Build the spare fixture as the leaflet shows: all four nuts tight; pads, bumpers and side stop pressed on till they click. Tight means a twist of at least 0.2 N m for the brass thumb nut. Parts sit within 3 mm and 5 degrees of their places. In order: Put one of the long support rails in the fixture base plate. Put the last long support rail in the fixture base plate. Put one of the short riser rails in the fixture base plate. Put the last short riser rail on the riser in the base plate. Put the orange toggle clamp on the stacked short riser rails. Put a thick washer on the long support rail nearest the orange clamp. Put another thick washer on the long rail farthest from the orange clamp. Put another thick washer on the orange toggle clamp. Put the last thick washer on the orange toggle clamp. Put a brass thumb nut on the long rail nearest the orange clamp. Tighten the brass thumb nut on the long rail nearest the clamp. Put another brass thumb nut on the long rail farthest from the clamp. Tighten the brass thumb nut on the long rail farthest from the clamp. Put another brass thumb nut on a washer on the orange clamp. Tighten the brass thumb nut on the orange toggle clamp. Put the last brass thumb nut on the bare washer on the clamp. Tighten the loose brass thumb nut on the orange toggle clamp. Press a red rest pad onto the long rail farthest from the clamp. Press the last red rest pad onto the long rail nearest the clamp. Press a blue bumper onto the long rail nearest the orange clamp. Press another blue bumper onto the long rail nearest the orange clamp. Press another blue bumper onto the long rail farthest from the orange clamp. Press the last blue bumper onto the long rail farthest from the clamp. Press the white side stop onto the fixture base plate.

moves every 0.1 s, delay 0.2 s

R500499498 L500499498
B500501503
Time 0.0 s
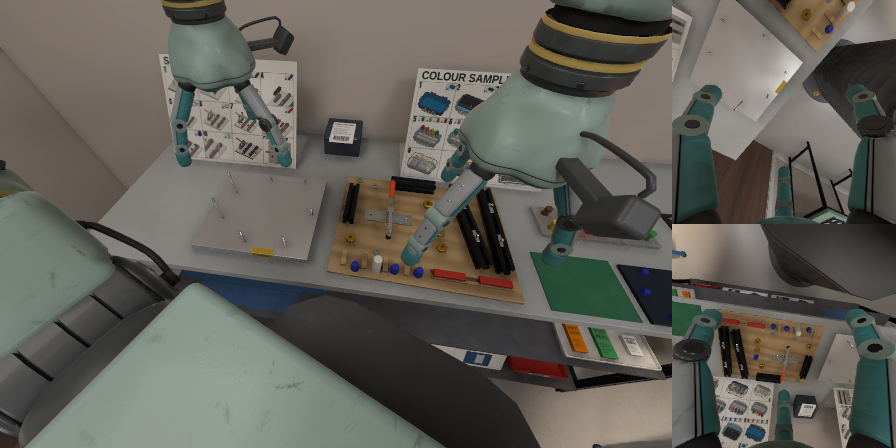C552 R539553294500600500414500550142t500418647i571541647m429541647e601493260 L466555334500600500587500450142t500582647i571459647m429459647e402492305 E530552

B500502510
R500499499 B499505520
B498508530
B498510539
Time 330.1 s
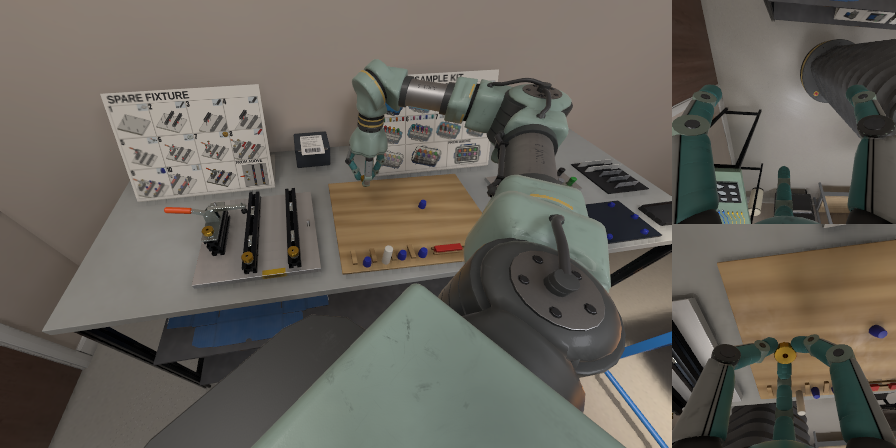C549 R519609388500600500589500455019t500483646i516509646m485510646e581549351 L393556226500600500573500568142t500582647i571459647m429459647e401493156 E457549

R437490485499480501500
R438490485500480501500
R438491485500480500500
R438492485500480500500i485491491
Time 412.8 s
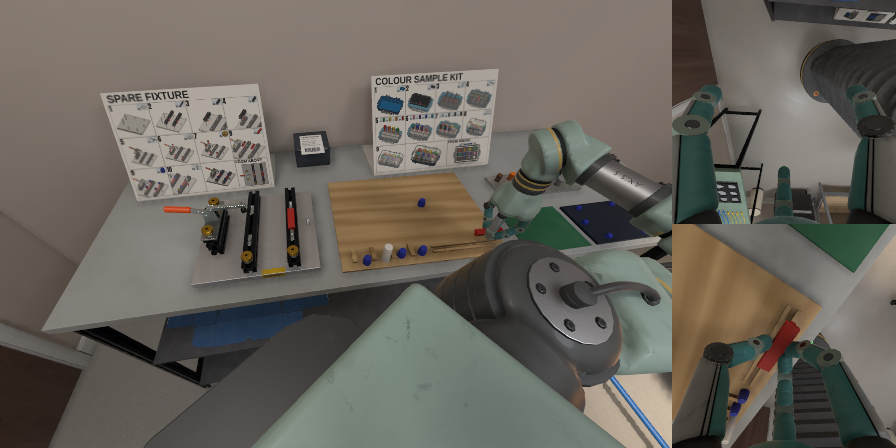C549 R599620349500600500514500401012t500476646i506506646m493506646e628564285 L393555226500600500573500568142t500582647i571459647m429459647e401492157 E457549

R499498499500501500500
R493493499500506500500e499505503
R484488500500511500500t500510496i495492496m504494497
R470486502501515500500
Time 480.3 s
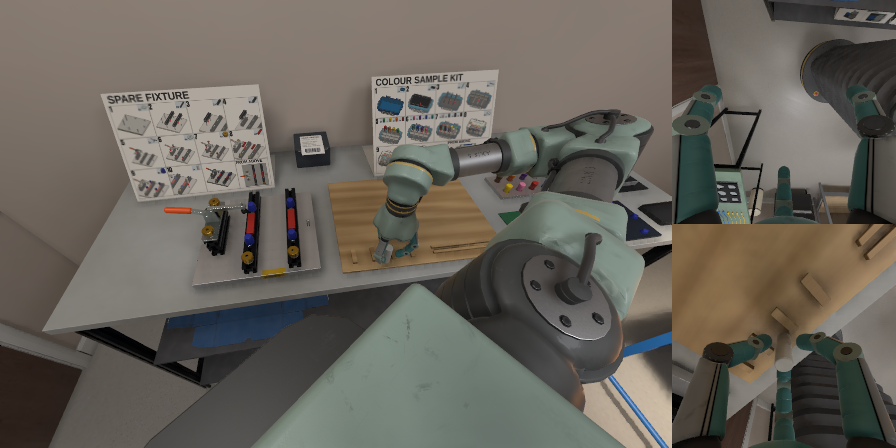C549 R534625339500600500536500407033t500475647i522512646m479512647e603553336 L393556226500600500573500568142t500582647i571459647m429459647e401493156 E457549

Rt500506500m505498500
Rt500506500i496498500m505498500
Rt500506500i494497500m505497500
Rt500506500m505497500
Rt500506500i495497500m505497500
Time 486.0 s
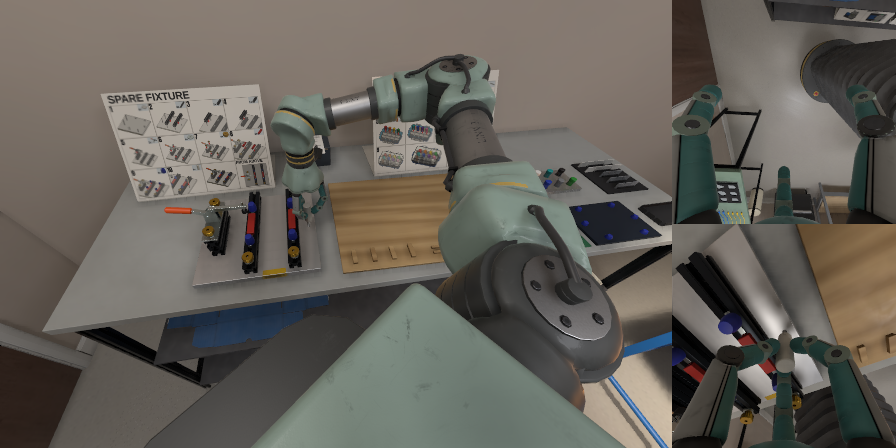C549 R483617365500600500565500424014t500486646i514508646m487508646e552542361 L393556226500600500573500568142t500582647i571459647m429459647e401493156 E457549

Rt500511495i486491492m515492492e499502500
Rt500510495i487491493m514493493
hold
Rm513493493
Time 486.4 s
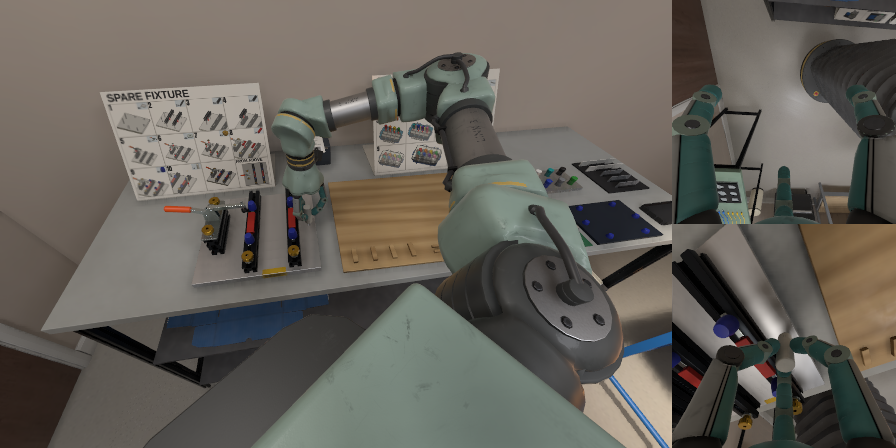C549 R483618365500600500565500424014t500486646i514508646m487508646e552542360 L393555226500600500573500568142t500582647i571459647m429459647e402493156 E457549

hold
R501502500
R501506500
R501510499
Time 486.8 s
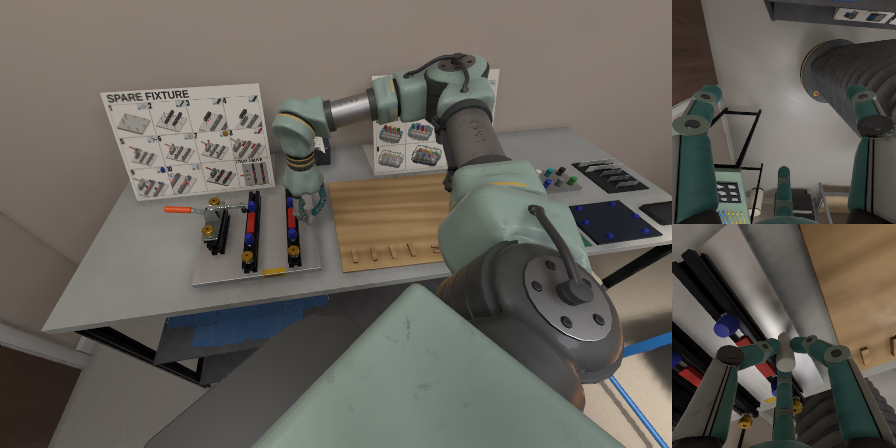C549 R483618365500600500565500424015t500486646i514508647m487508646e552542360 L393555226500600500573500568142t500582647i571459647m429459647e402493156 E457549

R501511499
R501510499
R501507500
R501505500t500511494i485491491m514491492
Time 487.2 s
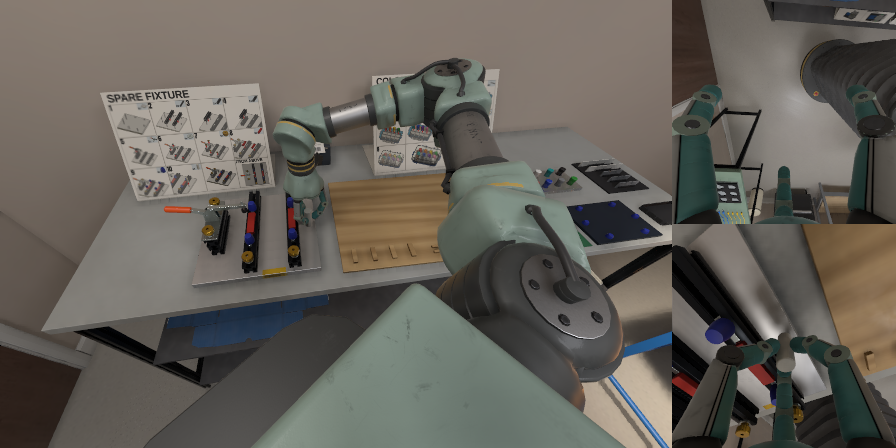C549 R483622365500600500565500424015t500486646i514508647m487508646e551544361 L393555226500600500573500568142t500582647i571459647m429459647e402493156 E457549

Rt500512494i483490490m515490491
Rt500514493i482489489m517489490
Ri481489488m518489489
hold
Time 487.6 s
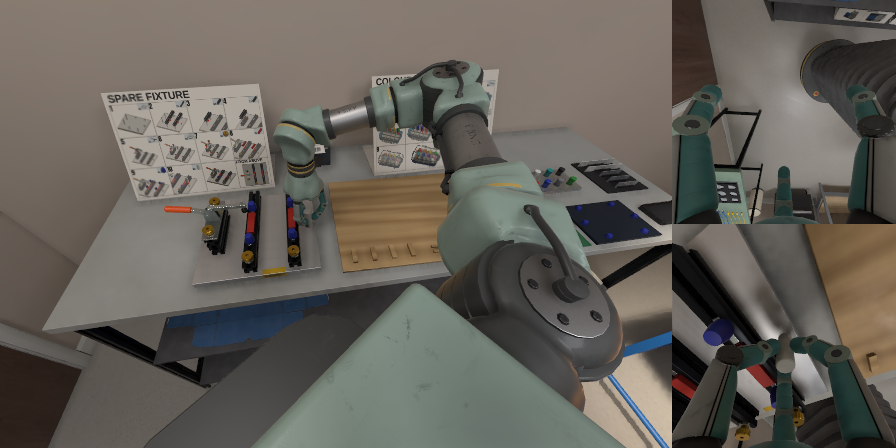C549 R483622365500600500565500424014t500487646i514508646m487508646e551544361 L393555226500600500573500568142t500582647i571459647m429459647e401493156 E457549

hold
R502502500
R502499500
R502498500
R501496500
hold
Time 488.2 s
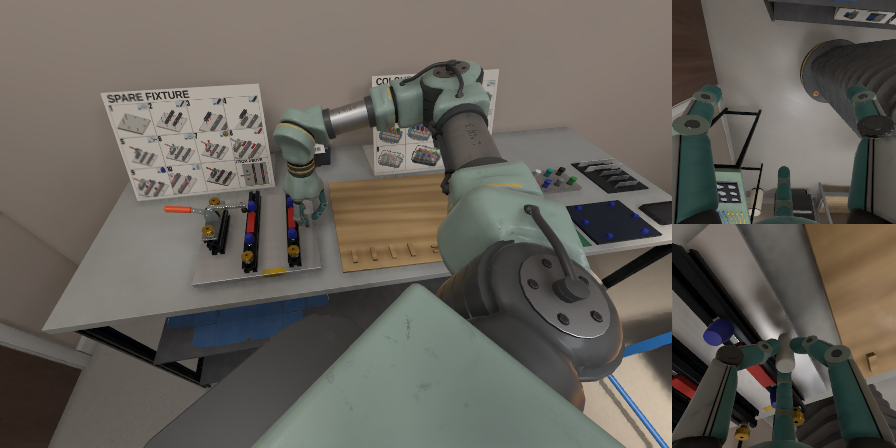C549 R483622365500600500565500424014t500487646i514508646m487508646e551544361 L393555226500600500573500568142t500582647i571459647m429459647e401493156 E457549

hold
R501497500t500511495i486491492m514492492
R501496500500502501500t500504499i495497498m505497498
R499489498500511501500t500499500i501500500m499500500
R497479495500522500500
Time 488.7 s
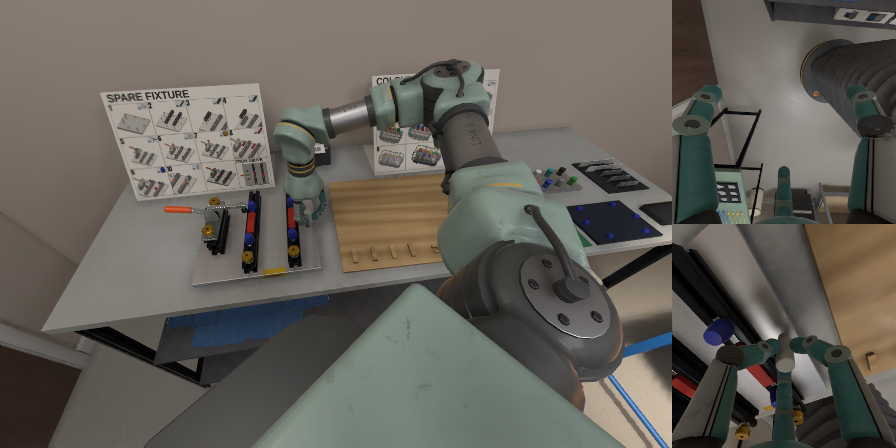C549 R483622365500600500565499424014t500486646i514508646m487508646e551544361 L393555226500600500573500568142t500582647i571459647m429459647e402493156 E457549

R494466491501532500500t500499499i500501499m499501499
R492458488500538500500t500498499i500501499m498502500
R490453486500542500500t500492499i504503498m493504500
R490451485500544499500t500484501i513507500m486508501
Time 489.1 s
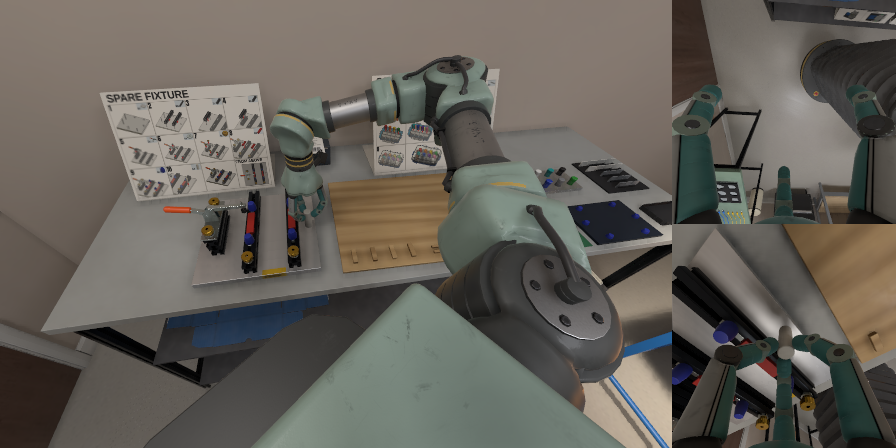C549 R482616364500600500545500411020t500484647i518510648m486508646e551542360 L393555226500600500573500568142t500582647i571459647m429459647e401493155 E457549

R490452484500544499500t500477500i519511500m480511500
R491454485500543500500t500477500i520512500m479512500
R492459486499539500500i514508500
R493465487499536500500t500492500m492504500
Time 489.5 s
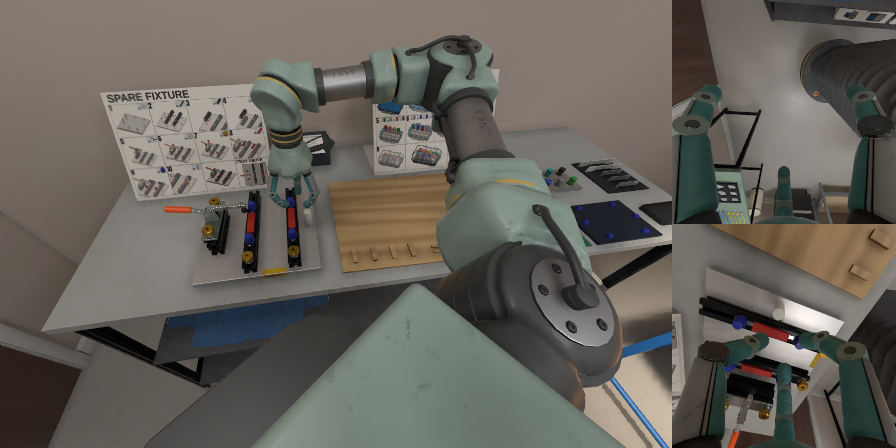C549 R478599359500600500493500400048t500468647i528516646m473516647e549535360 L393555226500600500573500568142t500582647i571459647m429459647e402493156 E457549

R494474490500532500500
R495481492500529500500
R498489496500519500500
R500495498
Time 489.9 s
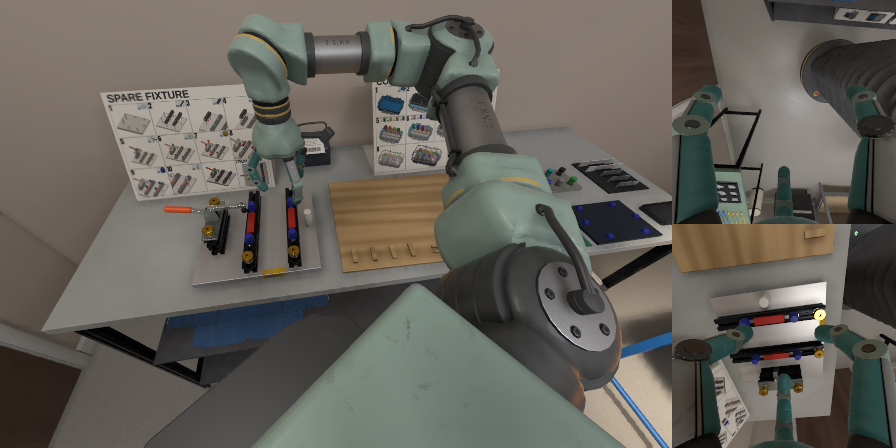C549 R475586354500600500448500415079t500452646i541524646m459524647e546530359 L393555226500600500573500568142t500582647i571459647m429459647e402493156 E457549

hold
hold
hold
R501499499
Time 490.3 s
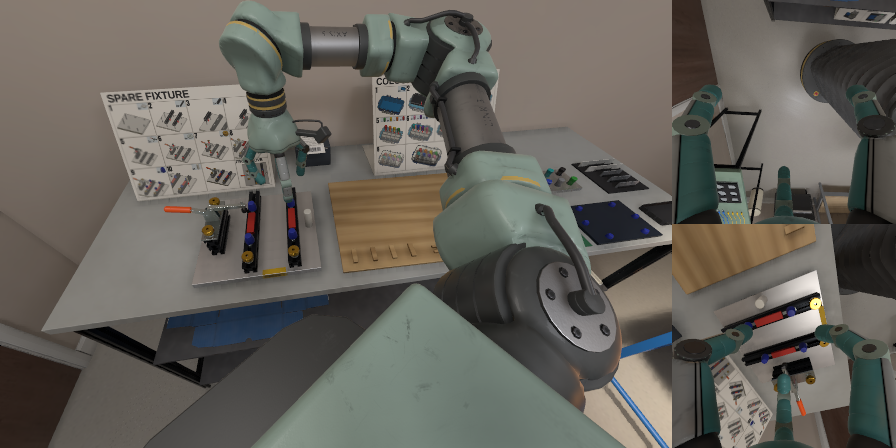C549 R475583353500600500434500425080t500452646i541524646m459524647e545529359 L393555226500600500573500568142t500582647i571459647m429459647e402493156 E457549

hold
hold
hold
hold
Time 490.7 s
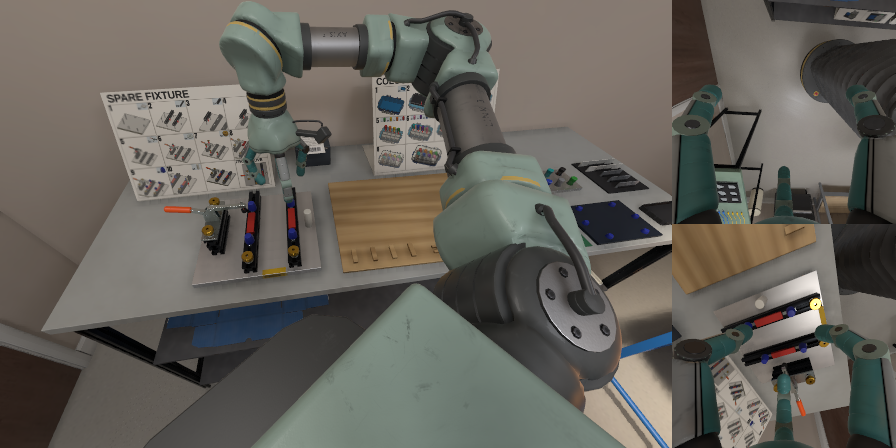C549 R475584353500600500435500424080t500452646i541524646m459524647e545530359 L393555226500600500573500568142t500582647i571459647m429459647e402493156 E457549

hold
hold
hold
hold
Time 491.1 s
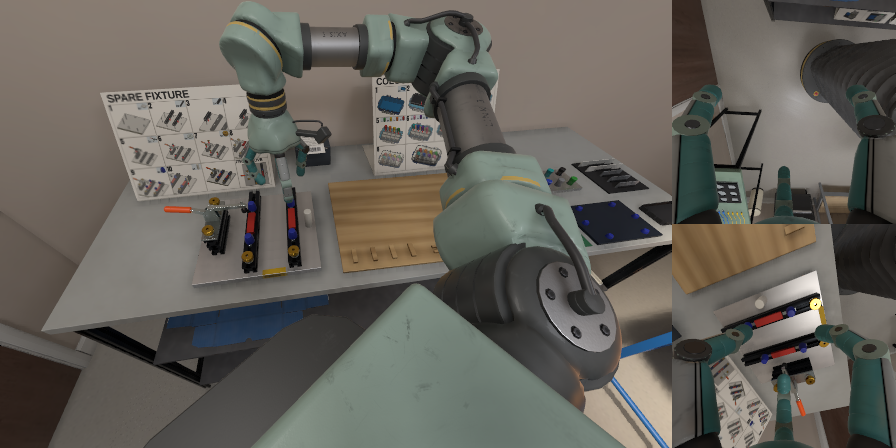C549 R475584353500600500435500424080t500452646i541524646m459524647e545530359 L393555226500600500573500568142t500582647i571459647m429459647e402493156 E457549

done
